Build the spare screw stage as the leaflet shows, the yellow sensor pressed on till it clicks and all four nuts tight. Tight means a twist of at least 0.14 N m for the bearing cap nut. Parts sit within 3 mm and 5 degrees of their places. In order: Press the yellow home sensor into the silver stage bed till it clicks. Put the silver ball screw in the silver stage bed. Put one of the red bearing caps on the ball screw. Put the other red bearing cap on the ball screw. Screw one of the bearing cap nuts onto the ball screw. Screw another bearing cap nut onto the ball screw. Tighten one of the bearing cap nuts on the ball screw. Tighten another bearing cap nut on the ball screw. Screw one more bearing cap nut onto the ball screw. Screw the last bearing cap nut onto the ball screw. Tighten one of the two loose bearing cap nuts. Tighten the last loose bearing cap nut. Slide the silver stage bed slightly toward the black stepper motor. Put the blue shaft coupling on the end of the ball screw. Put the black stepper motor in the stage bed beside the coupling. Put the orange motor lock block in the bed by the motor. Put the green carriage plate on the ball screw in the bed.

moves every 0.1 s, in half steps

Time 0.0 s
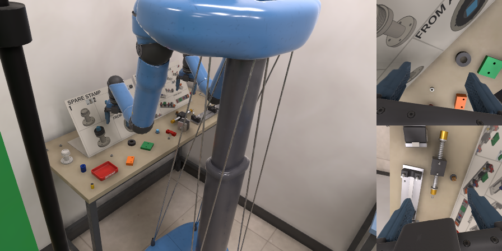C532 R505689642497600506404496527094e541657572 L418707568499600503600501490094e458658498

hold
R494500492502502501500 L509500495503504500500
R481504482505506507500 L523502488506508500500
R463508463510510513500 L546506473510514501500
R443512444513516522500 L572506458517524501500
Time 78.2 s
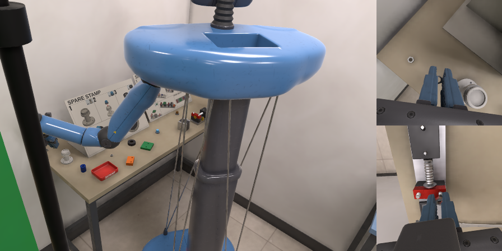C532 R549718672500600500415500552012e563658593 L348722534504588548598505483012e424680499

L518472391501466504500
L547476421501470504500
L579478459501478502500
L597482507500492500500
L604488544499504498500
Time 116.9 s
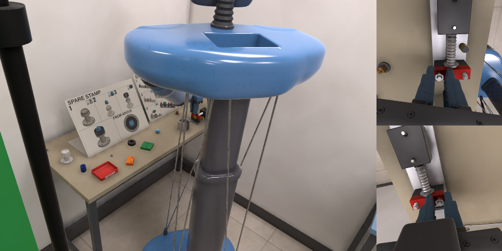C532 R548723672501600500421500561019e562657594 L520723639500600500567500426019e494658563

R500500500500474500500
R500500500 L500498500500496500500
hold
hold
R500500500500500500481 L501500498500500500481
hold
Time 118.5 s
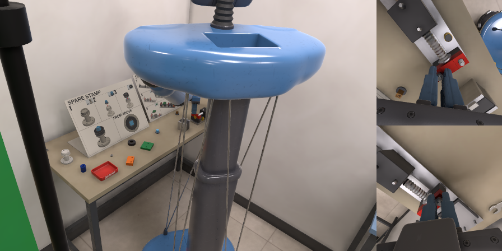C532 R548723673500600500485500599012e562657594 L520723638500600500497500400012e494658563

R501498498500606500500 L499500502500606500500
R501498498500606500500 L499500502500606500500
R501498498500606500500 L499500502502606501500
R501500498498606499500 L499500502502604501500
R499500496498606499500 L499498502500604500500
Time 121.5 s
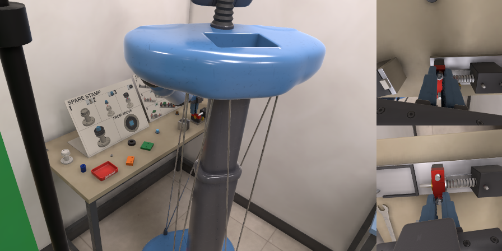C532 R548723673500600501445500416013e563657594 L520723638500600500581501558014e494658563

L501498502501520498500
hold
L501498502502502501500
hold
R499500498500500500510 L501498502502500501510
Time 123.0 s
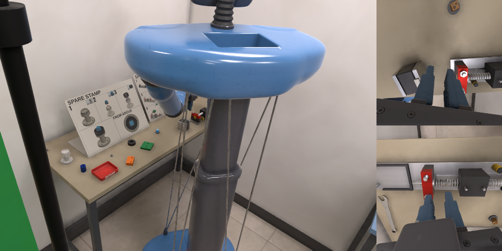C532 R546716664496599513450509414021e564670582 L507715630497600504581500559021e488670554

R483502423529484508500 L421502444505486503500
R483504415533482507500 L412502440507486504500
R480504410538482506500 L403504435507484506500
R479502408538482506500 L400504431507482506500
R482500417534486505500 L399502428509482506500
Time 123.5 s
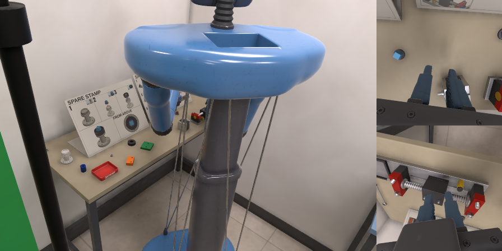C532 R541716640486589543463535414021e569690546 L482716613492599511571498570027e477684535

R488500441524490502500 L401502427507482504500
R494500467514494502500 L401504429507482504500
R497500487506496502500 L402504433507482504500
R499502498502498501500 L402504433507482504500
L403504429507482504500
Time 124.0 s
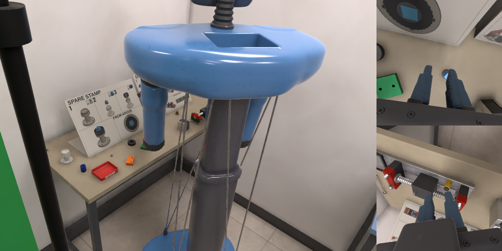C532 R540716634483584551466543417021e572693532 L455716594488598517558493581027e470691513

L404502425508480502500
L409500421506478500500
L413502415504474499500
L414502416504472499500
L414500416505472497500
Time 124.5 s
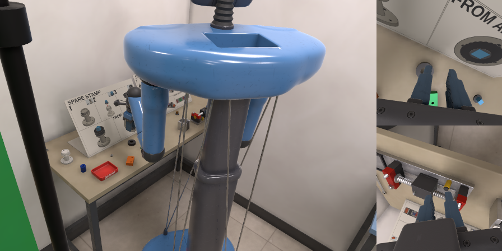C532 R540716634483584551466543417021e572693532 L430716572485597520538487591027e471693496

L414500416505474497500
L413502415503474497500
L415502414503472497500
L415502414505472497500
L415500414505472497500
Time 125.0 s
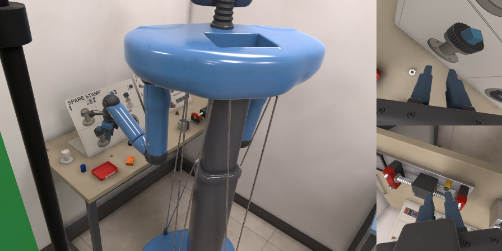C532 R540716634483584551466543417021e572693532 L407717549484597521514481597027e474693492

L413500415503472497500
L413502415503472495500
L414502418503472495500
L410500425501470496500
L406500434501468496500
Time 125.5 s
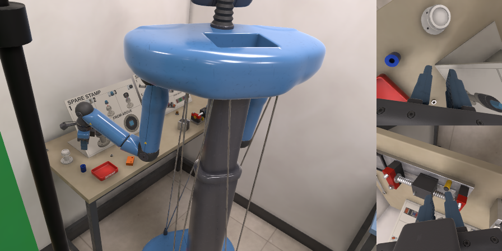C532 R540716634483584551466543417021e572693532 L383717527484597520486478597027e465693497

L402500448500464494500
L401500458499464496500
L406500463499466496500
L412502473499468496500
L419504495497470495500
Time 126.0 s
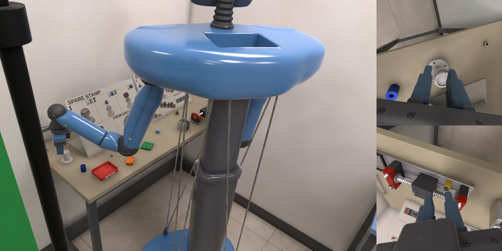C532 R540716634483584551466543417021e572693532 L358717518484598514456480587027e444689499

L427508520496472493500
L436512541494474490500
L443518553492476490500
L447520561493478488500
L448518563493480488500
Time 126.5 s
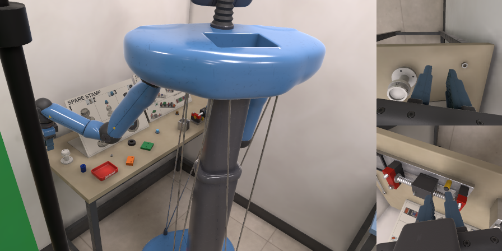C532 R540716634483584551466543417021e572693532 L341722530492600505435491575027e424679506

L449518561492480490500
L454518556492482490500
L467512541496486493500
L481506526497492497500
L493502511
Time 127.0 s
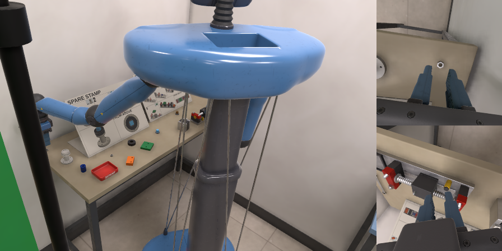C532 R539716634483584551466543417021e572693532 L332726542499600499426500567027e409665516

hold
L500498500502500501500
hold
hold
hold
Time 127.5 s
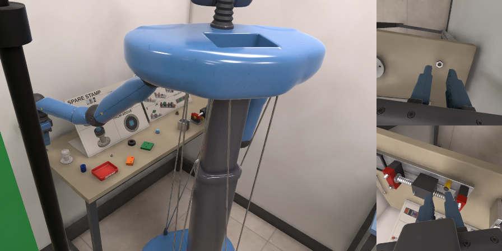C532 R540716634483584551466543417021e572693532 L332726542499600500426499567027e409665516

L500506500500498500500
L500516500500496500500
L498528499501494498500
L498538499501492498500
L498538499500492500500
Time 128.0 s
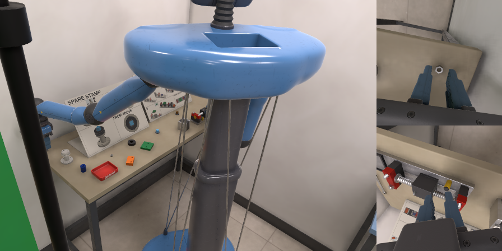C532 R540716634483584551466543417021e572693532 L332733542500600500422500563027e407663517

L500532500
L500520500
L500510500
L500504500
hold
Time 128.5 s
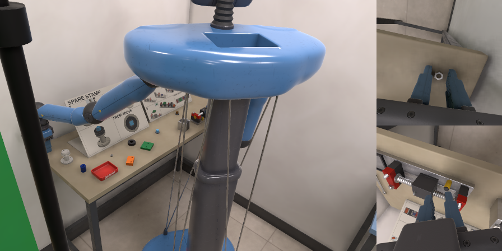C532 R540716634483584551466543417021e572693532 L332737542500600500422500562027e406662517

hold
L500500500500500500473
hold
L500498500
hold
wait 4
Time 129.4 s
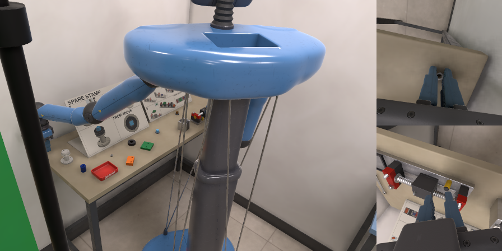C532 R540716634483584551466543417021e572693532 L332737542500600500422500562012e406662517

R484498490497494495500 L500486500
R464496478495486488500 L504470499
R437492463493472480500 L524458502504500501500
R412488448491458473500 L545456503506502502500
R398488440487452472500 L553472503506502500500
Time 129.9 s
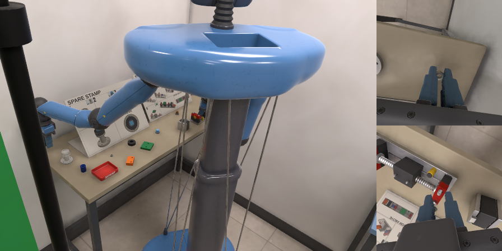C532 R526715626486589543490542410021e569692535 L337729542498600502422497563012e413670515

R392492437483450471500 L547490502506502500500
R389500436482448473500 L529500501
R389508436481446477500
R391518436481444478500
R392524437480446480500
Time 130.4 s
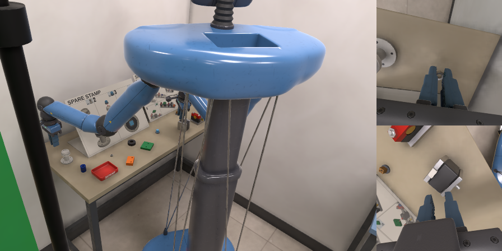C532 R496716609493597523544524413021e554688544 L343728543499600505423496563012e419675513

R396528438479448484500
R406528442480450489500
R431520457486462492500
R455512474491478496500
R478506488496490499500
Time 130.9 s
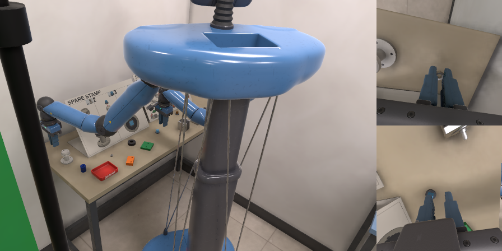C532 R474722596499600507575506435021e539682548 L343728543499600505423496563012e419675513

R495502497498496501500
hold
hold
hold
hold
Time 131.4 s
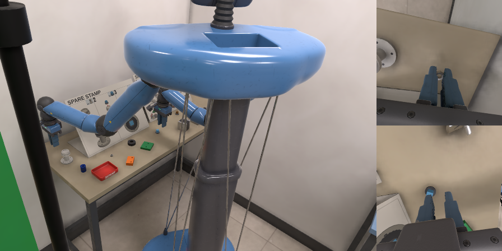C532 R473722596498600506577505436021e539681548 L343728543499600505423496563012e419675513

B500500505
B500500519
B500500536
B500500549
B500500553
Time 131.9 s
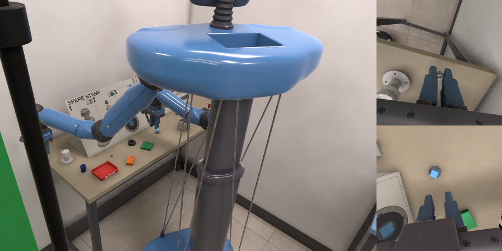C532 R461722589497600506584505445021e533681549 L338728520498600505416496553012e417675502

B500500548
B500500534
B500500517
B500500514
B500500526
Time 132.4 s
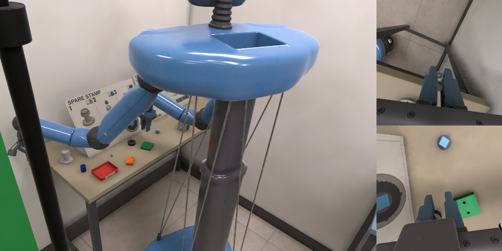C532 R451722581497600505589505455021e526681549 L336727500497600504410496544012e417675489

B500500542
B500500551
B500500552
B500500544
B500500527
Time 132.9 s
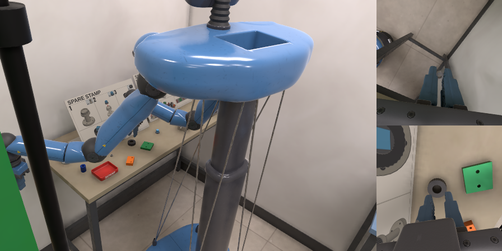C532 R436722565496600505596505471021e516681548 L337728465497600505404496528012e418675470

B500500513
B500500517
B500500533
B500500547
B500500552
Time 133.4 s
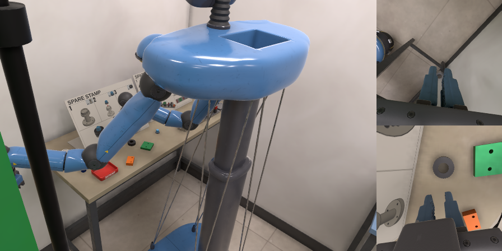C532 R428722555495600504598505482021e509681546 L341727444496600503401496516012e421675458

B500500549
B500500538
B500500520
R502500506
hold
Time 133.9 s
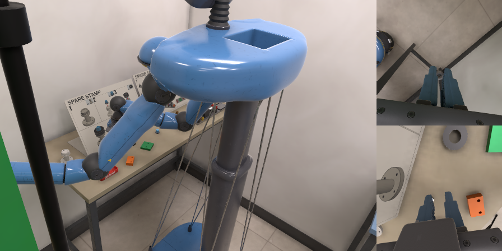C532 R422722545495600504599505491021e503681543 L346727427496600503400496507012e425675446

hold
hold
hold
hold
hold
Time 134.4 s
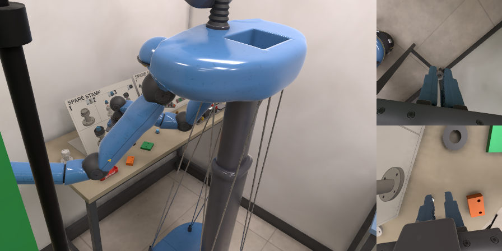C532 R422722545495600504599505491021e503681543 L346728426496600503400496507012e425675446

hold
R485506489497492497506
R471512475496486493500
R464512467496484493500
R466512469496484495500
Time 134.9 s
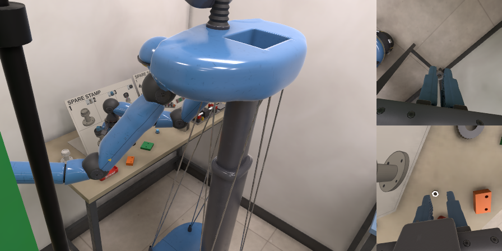C532 R416725540499600501600501501027e497677542 L346728427496600503400496507012e425675446

R480506483496490498500
R496502495
R503500500500500500500
hold
R500500500
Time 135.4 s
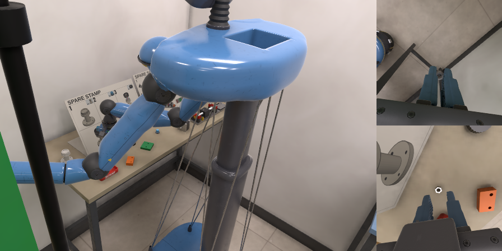C532 R415726539500600500600500504027e494675542 L346727427496600503400496507012e425675446

R499506498500498500500
R499514498500494500500
R500528500500490500500
R501538502500488500500
R501536502500490500500
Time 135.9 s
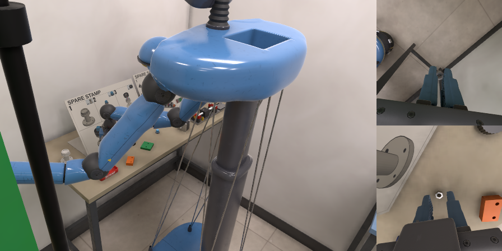C532 R414732539500600500599500512027e494676542 L346728427496600503400496507012e425675446

R500530500
R500520500
R502512499
hold
hold
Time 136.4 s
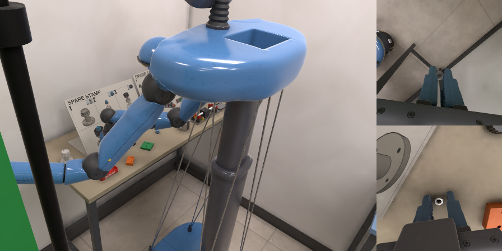C532 R415737538501600500599499513027e494676542 L346728427496600503400496507012e425675446

R500498500500500503473
R500500500
R500500500500500500500
hold
hold
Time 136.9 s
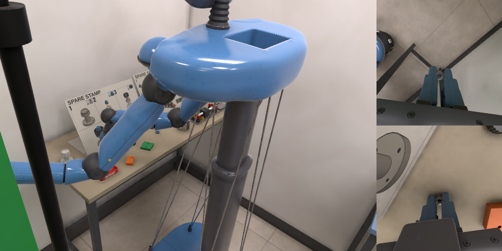C532 R415737538500600500599500513013e495676542 L346728427496600503400496507012e425675446

hold
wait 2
R500486500 L509496516501492502500
R501470502500498500500 L517494535505480503500
R506448510501490502500 L530490563508464506500
R515430524504478502500 L542484590512452508500
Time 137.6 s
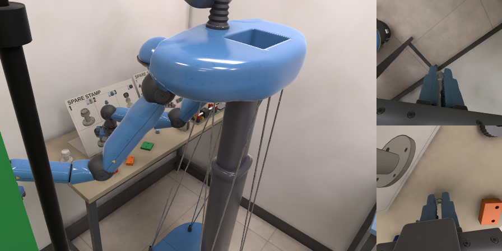C532 R415730539499600501599501516012e495676542 L350726434493600506401493492012e431679450

R532430557512452505500 L549480608518444509500
R550440586519426507500 L551480612521442509500
R558444595522412505500 L551480612522442507500
R559446600525410502500 L551482612522440505500
R557446601528412499500 L551482612524442503500
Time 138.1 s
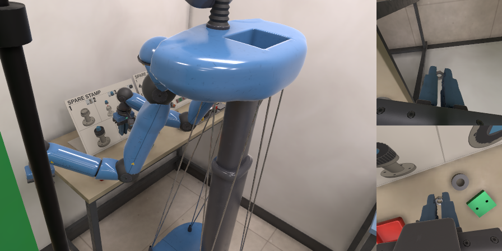C532 R427713561489598513567498574012e508684547 L364721464479597515421492440012e452689460

R556446600533412498500 L549482610527442504500
R557446598535412494500 L549480610531442503500
R557446598538414492500 L552480611531444503500
R554446598538418489500 L552480611531446500500
R551450591537426487500 L550480612533446498500
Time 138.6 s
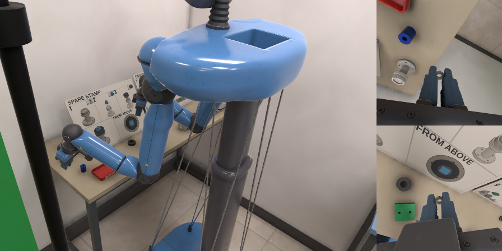C532 R443698587476593529492468595012e520688552 L378716494466591525464512408012e470693463

R539464567531446490500 L549480610534446497500
R523478543520466493500 L549480610537448497500
R510488521510484497500 L549480610539450496500
R502496506 L550480612540450495500
L550480612540452492500
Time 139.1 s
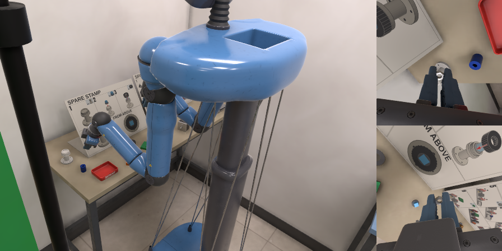C532 R449692597471589536464456582012e524689553 L392710524454582534512544411012e478693461

L550478612540452492500
L548478609540456492500
L546482600540460492500
R500500500500498500500 L535486575532470494500
L522490547520482496500
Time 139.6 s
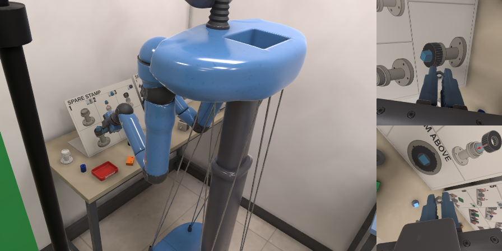C532 R449692598471589535464456582012e524689553 L404705551445572541546568442012e476693464

L510494521510492497500
L502498506
hold
hold
hold
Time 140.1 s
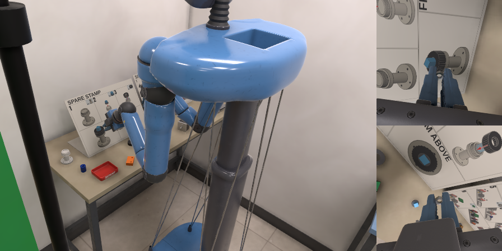C532 R449692597471589535464456582012e524689553 L406705554444571542549569447012e476693465

B497498493
B493495479
B488491465
B483488453
B479486442
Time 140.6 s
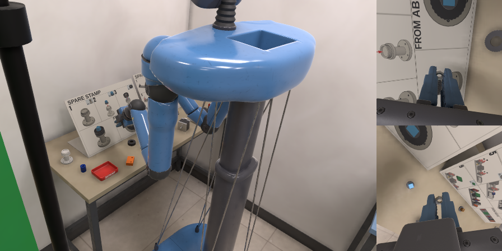C532 R469692606476589539474456586012e536689553 L421705567450572549542569441012e480693470

B476485434
B475484430
R500498497 B474484429
B475484431
B477485435
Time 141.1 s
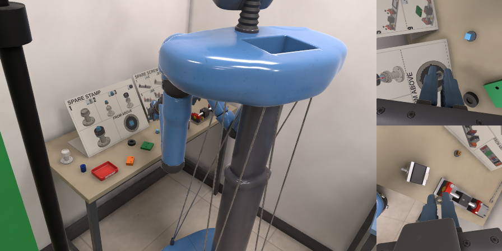C532 R519692614486589544497456590012e568689545 L462705589464571560525569432012e492693480

B480487443
B484489454
B489492467
B494496482
hold
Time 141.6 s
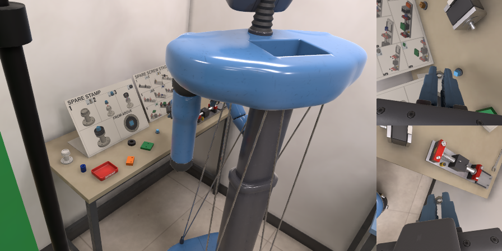C532 R543692613492589545509455589012e586689537 L484704596472571564516570430012e500693484

hold
hold
hold
hold
R506504513497492497500
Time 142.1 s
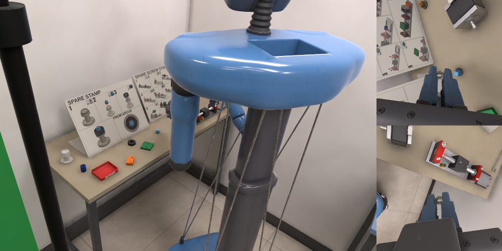C532 R542692613492589545508456589012e586689537 L483705596473571564516569430012e500693484

R508512531493484491500 L502500501
R514524556489470483500 L512504513496496492500
R520534580484458479500 L528508527489488483500
R526538592480450478500 L557514548480478473500
R528538598480446480500 L582520566471470464500
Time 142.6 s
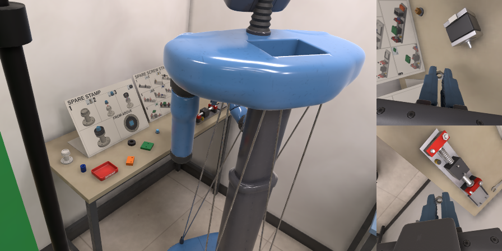C532 R547700632495596529468471590012e583684551 L492707604477582553535558426012e501692496

R528538598479446482500 L595522577465464462500
R527538595478446484500 L597520578462462463500
R523534587481450487500 L590516569465462468500
R522530578483452489500 L584514563468464471500
R518526566486458493500 L572512554472468477500
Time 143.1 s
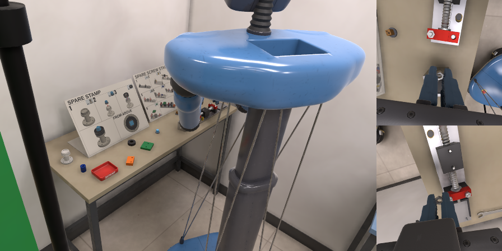C532 R554711656499600507427494568012e581669576 L517713623492598516572517433012e509675534

R515522552489468496500 L556510544476474483500
R512522543491474497500 L548512537481478487500
R510522536492478499500 L543514533483480489500
R505520521496488499500 L527518520489488494500
R502516507500496500500 L508518507497496497500
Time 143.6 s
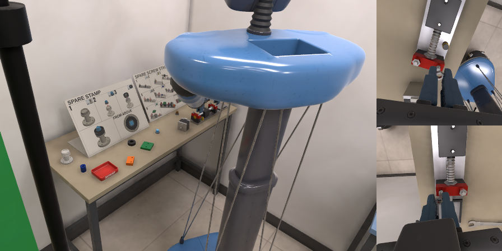C532 R557717666500600499415500553012e580653589 L528717631499600499584500445012e514655553

R498508499 L501514498
hold
hold
R501500498
hold
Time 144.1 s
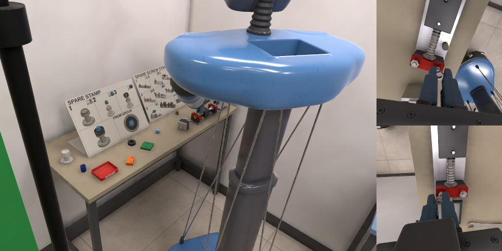C532 R557718665500600500415500553012e580653589 L528718631500600500584500445012e514655553

hold
L498500499
hold
L496500499
hold
